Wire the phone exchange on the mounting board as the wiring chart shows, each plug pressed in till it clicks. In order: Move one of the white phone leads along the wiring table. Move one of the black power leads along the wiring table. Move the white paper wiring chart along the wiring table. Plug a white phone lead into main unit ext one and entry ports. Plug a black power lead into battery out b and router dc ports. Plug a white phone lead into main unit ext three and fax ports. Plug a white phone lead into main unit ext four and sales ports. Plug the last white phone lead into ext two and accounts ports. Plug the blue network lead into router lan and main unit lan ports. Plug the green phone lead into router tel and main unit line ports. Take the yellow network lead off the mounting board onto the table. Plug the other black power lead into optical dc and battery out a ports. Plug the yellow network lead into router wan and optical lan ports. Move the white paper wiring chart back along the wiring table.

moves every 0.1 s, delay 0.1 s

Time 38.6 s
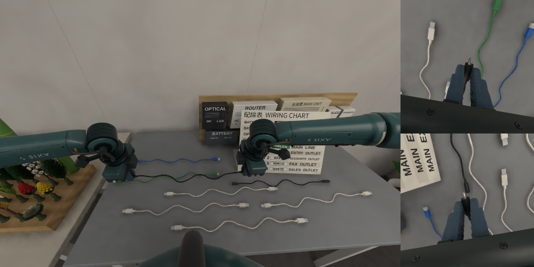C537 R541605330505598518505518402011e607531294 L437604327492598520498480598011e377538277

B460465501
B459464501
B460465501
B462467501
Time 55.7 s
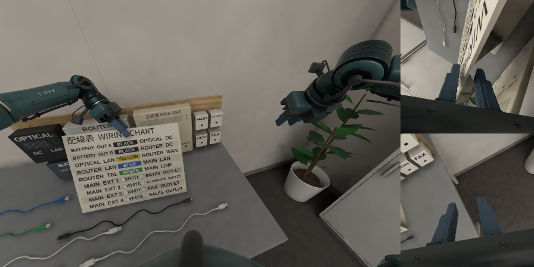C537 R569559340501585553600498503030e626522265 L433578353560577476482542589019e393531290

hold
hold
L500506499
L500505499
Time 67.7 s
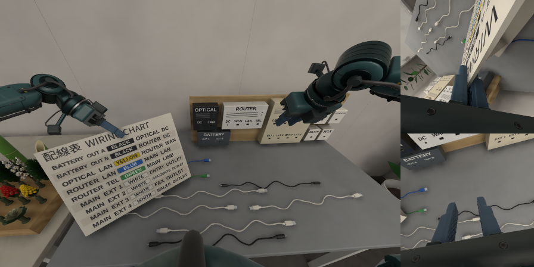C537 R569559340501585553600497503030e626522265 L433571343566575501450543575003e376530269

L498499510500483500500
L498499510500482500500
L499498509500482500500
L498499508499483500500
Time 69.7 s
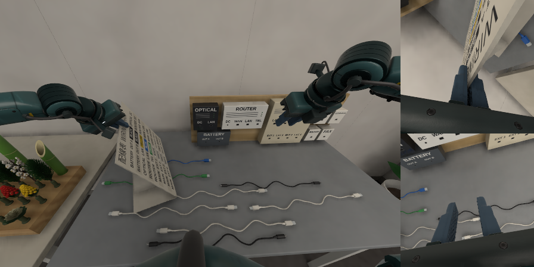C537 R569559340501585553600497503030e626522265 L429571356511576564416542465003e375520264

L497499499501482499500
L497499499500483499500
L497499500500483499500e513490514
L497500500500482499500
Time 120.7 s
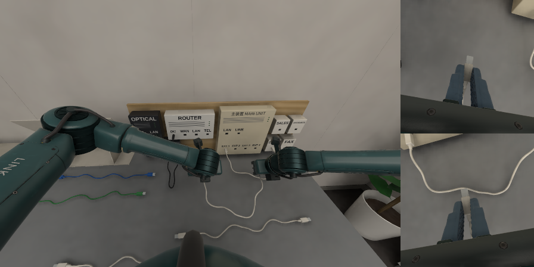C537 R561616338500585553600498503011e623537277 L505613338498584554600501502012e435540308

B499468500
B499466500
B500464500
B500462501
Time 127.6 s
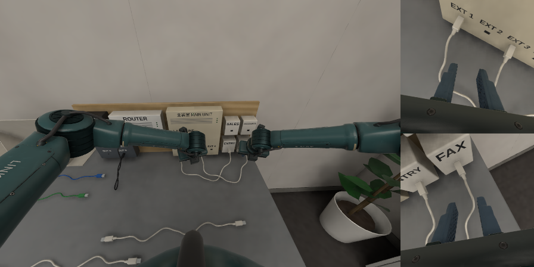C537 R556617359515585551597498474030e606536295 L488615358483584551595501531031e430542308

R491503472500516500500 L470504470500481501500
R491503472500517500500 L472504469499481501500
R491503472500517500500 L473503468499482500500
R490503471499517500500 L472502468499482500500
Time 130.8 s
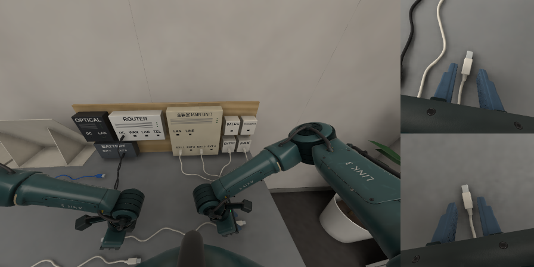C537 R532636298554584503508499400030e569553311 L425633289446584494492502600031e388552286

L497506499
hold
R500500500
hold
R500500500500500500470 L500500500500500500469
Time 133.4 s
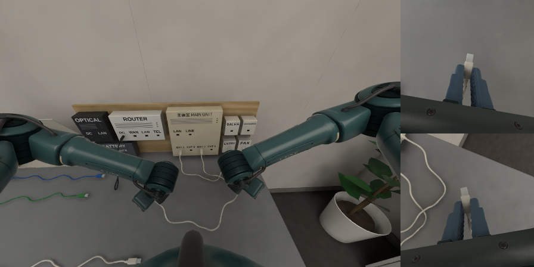C537 R541606318541584534566498425011e589527305 L457613315454584529557502582012e411540302

R508486527500484500500 L539499529501518499500
R508486527500483500500 L539500530500518499500
R509486527501483500500 L539500530500518500500
R509487527500484500500 L539500530500518500500
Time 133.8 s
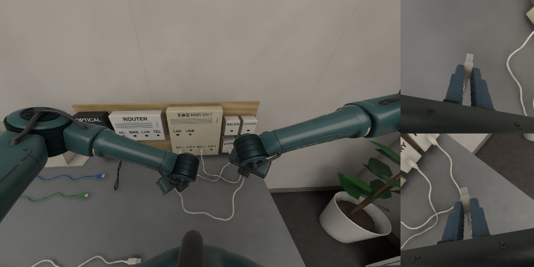C537 R545600330532584543582498443011e599523298 L474613328464584540577502564012e423539306

R508486527500483500500e517493484 L540500531501518499500
R508486526500483500500 L539500531501518499500
R508486526501483500500 L539501530500518499500
R509487526501484500500 L539500529500518500500
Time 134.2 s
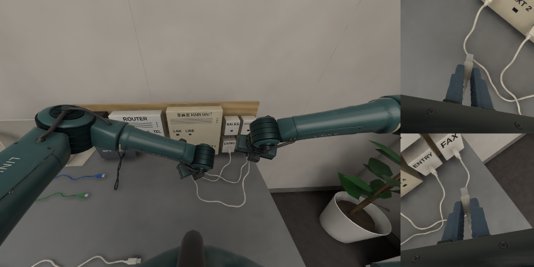C537 R550594341520584550594498466011e607520291 L492613341477584549591502541012e434539308

R509487526500484499500 L539499528500518500500
R508488525500485499500 L538499527500517499500
R506489522500486500500 L534500524500515499500
R505491518500488500500 L528500520500513499500
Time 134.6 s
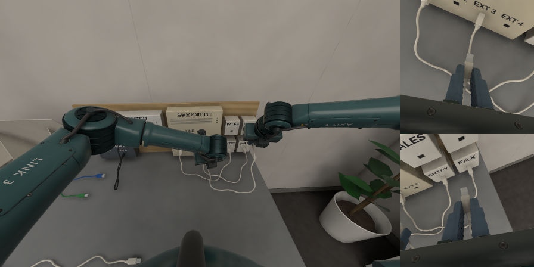C537 R554589352508584553599497489011e612520286 L510613353490584553599502516012e445541309

R504493513500491500500 L520501516501510499500
R502496507 L510509514
L502518514500501500500
L498521516
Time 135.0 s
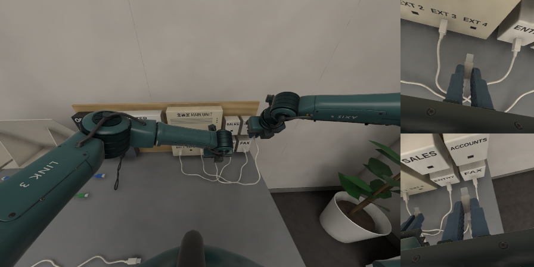C537 R556586358501584554600498502011e614521284 L519614361498584554600501501012e451543308

L497519519
L498513519
L498507518
L498503515
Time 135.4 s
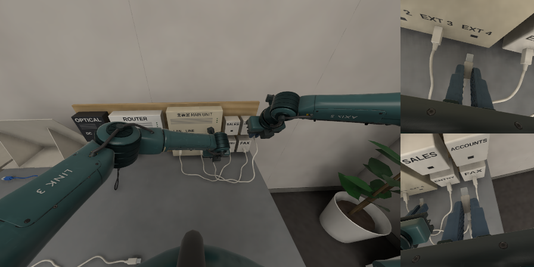C537 R556586358501584554600498502011e613521284 L518622368498584554600501501012e455550307

L499500510
L500500505
hold
hold
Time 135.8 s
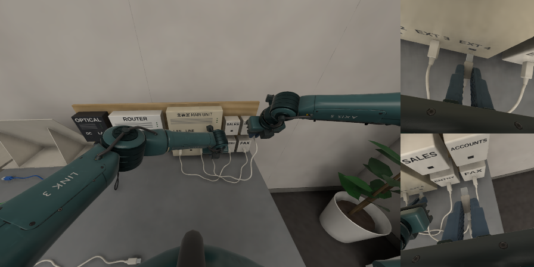C537 R556586358501584554600498502011e613521284 L518623373498584554600501501012e457551307

hold
L500499501
L501499503
L501499504
L500500505
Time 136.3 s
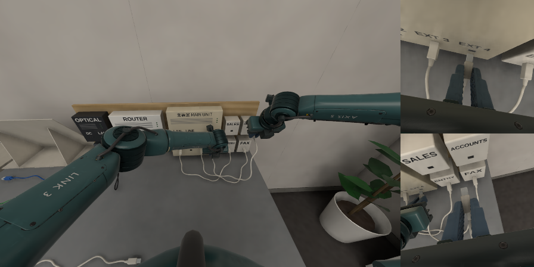C537 R556586358501584554600498502011e613521284 L518623374498584554600501501012e458551306

L500501505
L500502504
L500501503
L500501504
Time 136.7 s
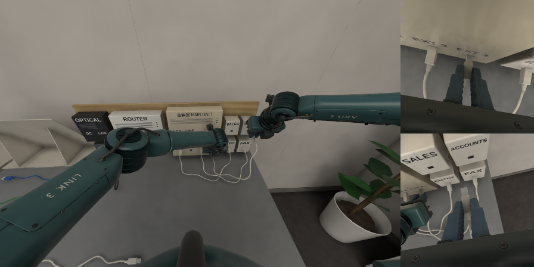C537 R556586358501584554600498502011e613521284 L518623376498584554600501501012e459552306

L499500507
L499500510
L499500511
L499500512
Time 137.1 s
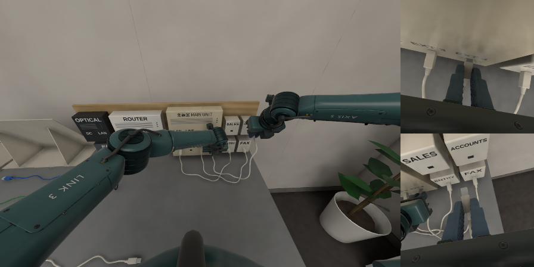C537 R556586358501584554600498502011e613521285 L518623378498585553600501501012e461553306

hold
hold
L499500505
L499500502
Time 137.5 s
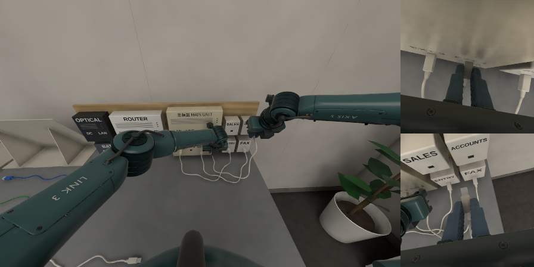C537 R556586358501584554600498502011e614521285 L518623379498585552600502502012e463554306

hold
hold
hold
L500500502501500500518
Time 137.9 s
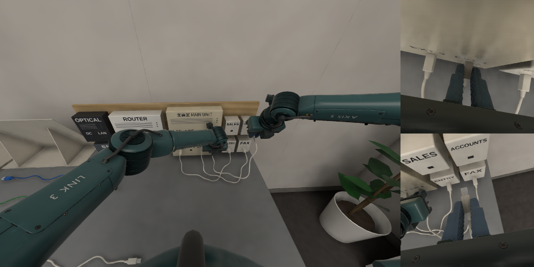C537 R556586358501584554600498502011e613521285 L518623378498584553600501501012e461553306

hold
hold
L500500500
hold
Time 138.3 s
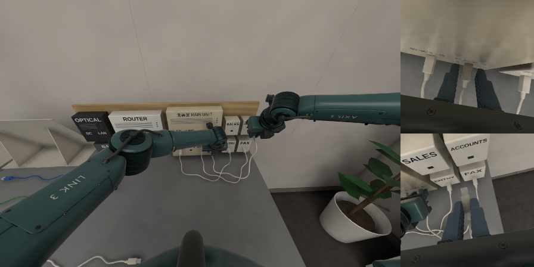C537 R556586358501584554600498502011e613521284 L518623379498584554600501501030e461553305

hold
L500495497
L501485490
L500475483
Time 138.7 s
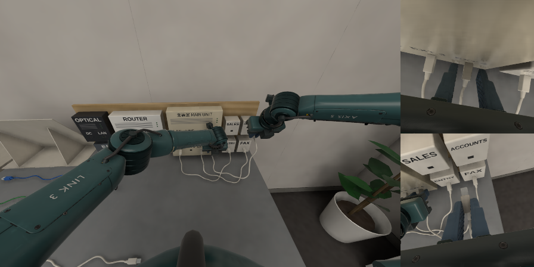C537 R556586358501584554600498502011e613521284 L518622378498584554600501501030e460552306

L497469477
L495466472
L494465467
R493501500 L493465465
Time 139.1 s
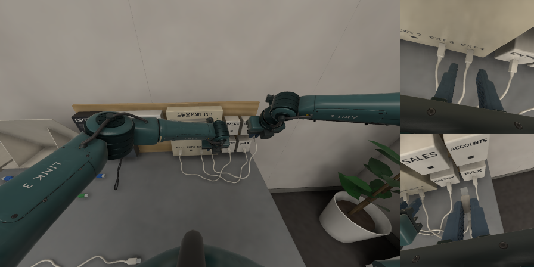C537 R556586358501584554600498502011e613521284 L517609368499584555600501501030e451542308

R482504499 L493465465
R472508500e482496517 L492466465
R465513501e475497522 L490466464
R469516508e475501522 L486467467
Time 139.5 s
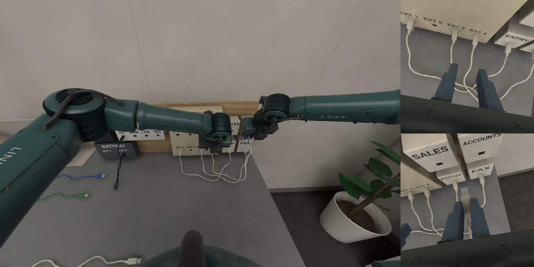C537 R549588358501584554600498502011e609520289 L514594353499584555600501501030e442530308

R482517518 L482470473
R493515524 L482474479
R498510524 L484480485
R500504520 L488488492
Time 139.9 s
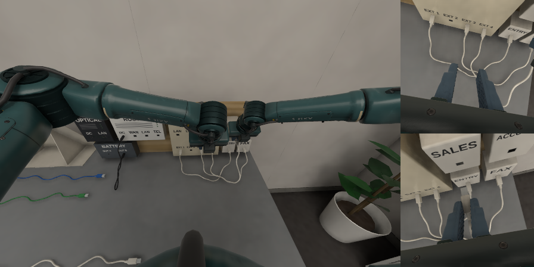C537 R540595365501584554600497502011e599522297 L507581341499584555600501501030e433520305

R500501515 L494496497
R500501509
R500500504
hold
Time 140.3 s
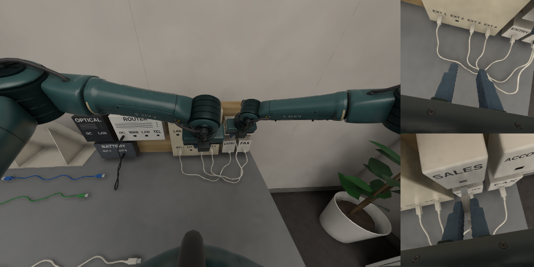C537 R540596372501584554600498502011e596524300 L504578339498584554600501501030e429518304

hold
hold
R500499502
R501498504
R500498505
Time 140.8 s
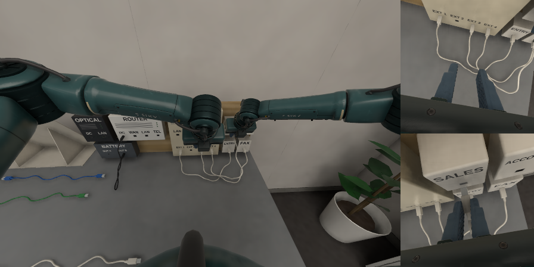C537 R540596373501584554600498502011e596524300 L504578339498584554600501501030e429518304

R500500505
R499501505
R500502504
R499501503
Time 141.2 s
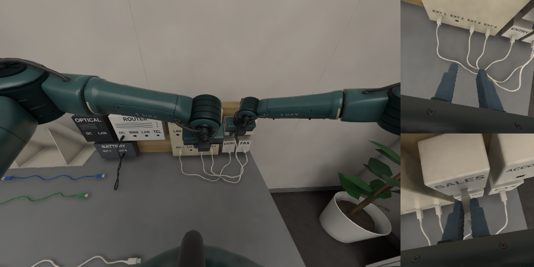C537 R540596375501584554600498502011e595524301 L504578339498584554600501501030e429519304

R499501505
R499500507 L500500500
R499500510
R499500511
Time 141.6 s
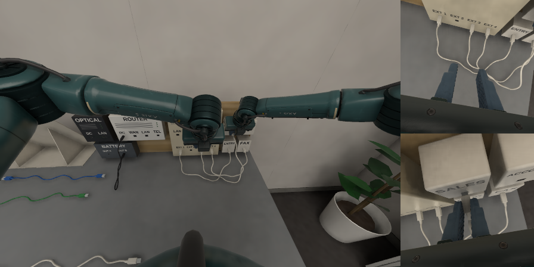C537 R540596376501585553600497502011e594525302 L504578339498584554600501501030e429519305

R499500511
R499500509
hold
R499500505
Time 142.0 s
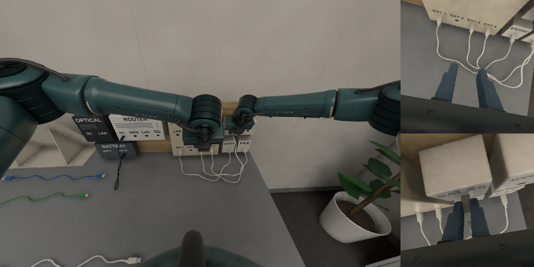C536 R540596378501585552600497502011e593525303 L504577339498584554600501501030e429519305

R499500503
R499500502502499501500
hold
hold
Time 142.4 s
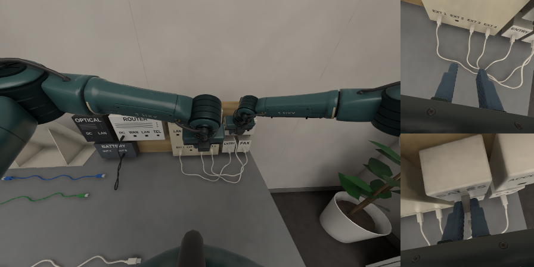C537 R540596377501585553600498503011e594525302 L504577339498584554600501501030e429518304

hold
R499500502501500500519
hold
hold
hold
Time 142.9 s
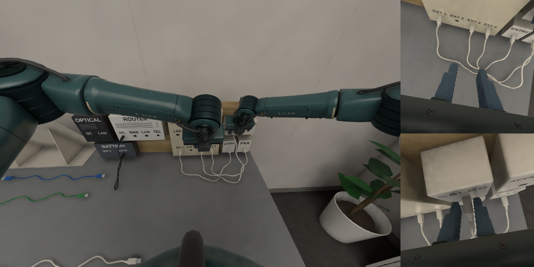C537 R539596377501584554600498503025e594525302 L504578339498584554600501501030e429518304

R500498499 L498501499
R500489494 L490504496500496500500
R498480487500502500500 L481508492500492500500
R494483479500507500500e499484496 L471511488500488500500
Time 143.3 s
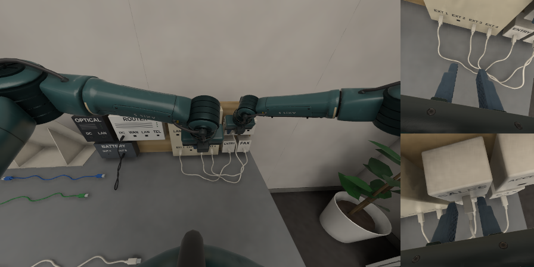C537 R539594376501584554600498503030e594524301 L502578338497584554600501503030e428519304

R489492475500513500500 L464514486500485500500
R485504475499516500500 L461515485500483500500
R483512477499517500500 L460516484499482500500
R483515478500518500500 L459517485499482500500
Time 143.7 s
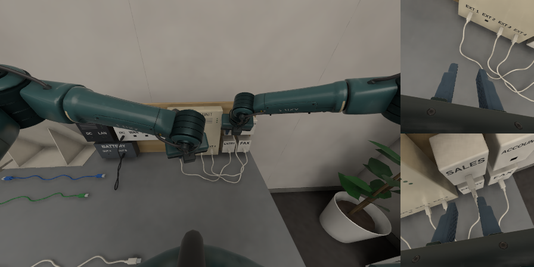C537 R535590367509584553599498486030e592519301 L487584333486584553597501525030e420520303

R483515478500519500500 L459517485500483501500
R484516477500519500500 L460517484500483501500
R484516476500518500500 L461517484500483500500
R483516475500518500500 L460517485500482500500
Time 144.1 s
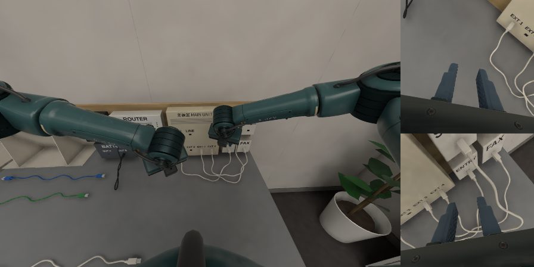C537 R527597357524584549591498459030e581520306 L469591326473584547587501549030e411524300

R483515474500518501500 L460517486499482500500e479508489
R483515474500518501500 L461516487499483501500e478506488
R483515473499519500500 L462515487500483501500
R482514473499519500500 L462516488500483500500
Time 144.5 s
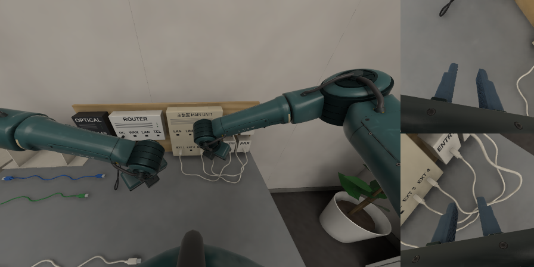C537 R519603346536584541577499436030e569524310 L451599320461584538571501570030e400528295

R481513473500518500500 L462517488500483500500
R481514472500518500500 L462516488500482500500
R481515471500518500500 L461516489500482500500
R481515470500518500500 L461515489500483500500
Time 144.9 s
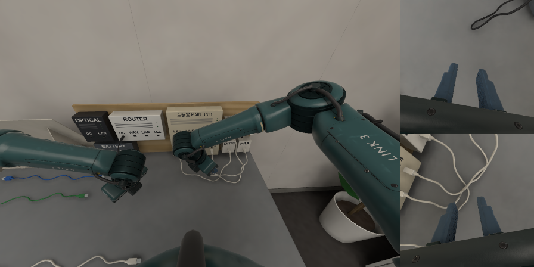C537 R511610334545584528556498417030e556530312 L434606315453584526550501587030e390533287

R480515469500518500500 L462515488500483500500
R480515469500518500500 L463515489499483501500
R480516470500518501500 L463516490500483501500e484504479
R481515471500517501500 L466516490500484500500
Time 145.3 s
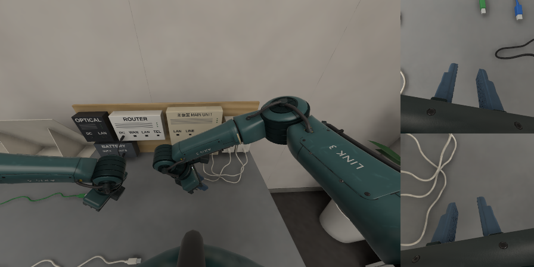C537 R502616321552584515531498405030e544538312 L416613311448584513526502597030e380537277

R482514472500516500500 L470514491500485500500
R485511477500513500500 L476512492500488500500
R489509483500510500500 L482510494500491500500
R494505491 L491505497500495500500
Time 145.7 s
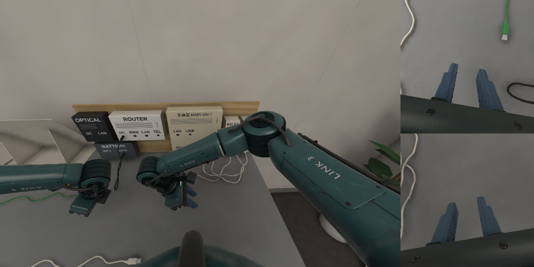C537 R494622310554584503507499400030e536545310 L403619306446584501504501600030e375539269

hold
hold
hold
hold
R500500501500501500500
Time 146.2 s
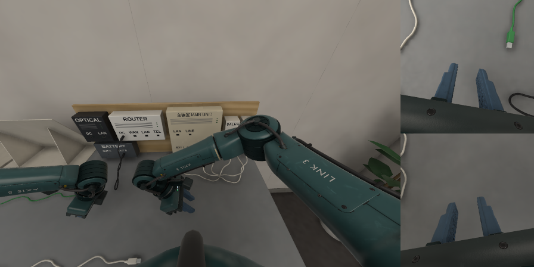C537 R492623307554584500503499400030e534547309 L400620306446584498499501600030e374540268

hold
L500500501
R501500500
hold
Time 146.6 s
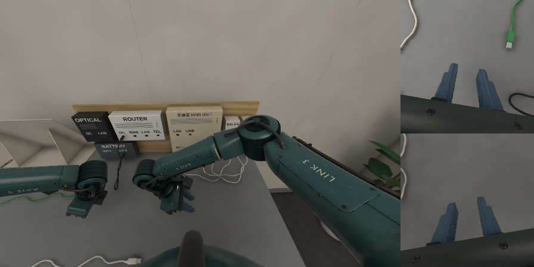C537 R492623308554584500502499400030e534547309 L400620306446584498499501600030e374540268

hold
hold
B498502500
B496507500
B493513500
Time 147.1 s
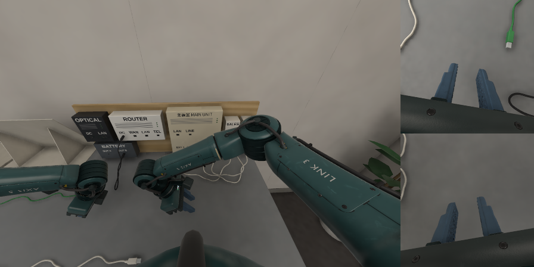C537 R493623308554584500502498400030e534547309 L400620306446584498499502600030e374540268

B490518500
B487522500
B485526500
B483530499
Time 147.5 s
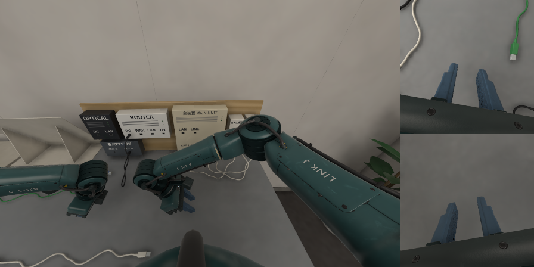C537 R493623308554584500502499400030e534547309 L400620306446584498499502600030e374540268

L500500500 B482533499
B481534500
B480535500
B479536500
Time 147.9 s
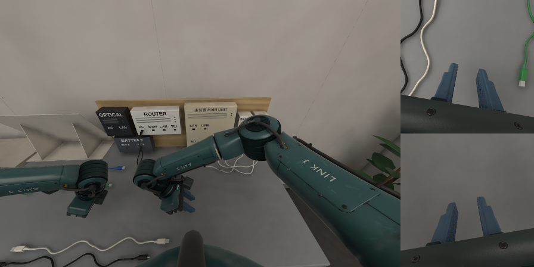C537 R493623308554584500502499400030e535547309 L400620306446584498499502600030e374540268

B479537499
B480536499
B481534500
B482531500
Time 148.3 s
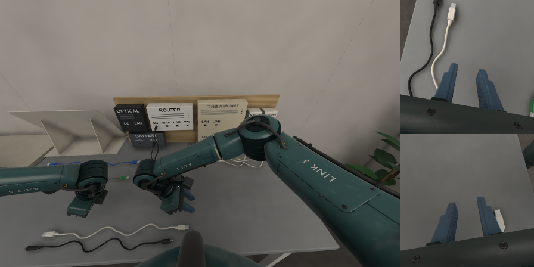C537 R493623308554584500502499400030e535547310 L401620306446584498499501600030e374540268

B484528500
B487524500
B489520500
B491515500
